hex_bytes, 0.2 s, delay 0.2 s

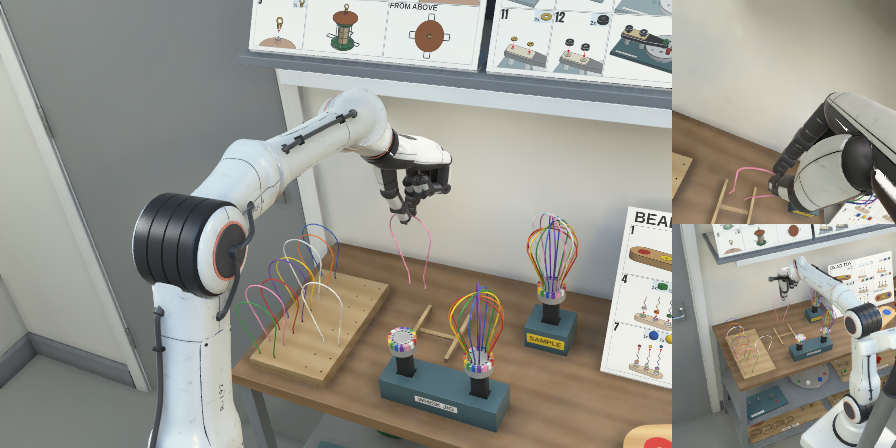R 13 822 1182, -1 100 2, 65 -1 76, 0, tips 21 56 177, 23 77 178, 9 62 100, -14 58 89, -30 57 81. Base. Camera 1098, -8 57 81, 99 14 0

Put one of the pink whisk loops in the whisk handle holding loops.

65975D6317F980290EFF0800800800800800800800800800800800800800800800800800800
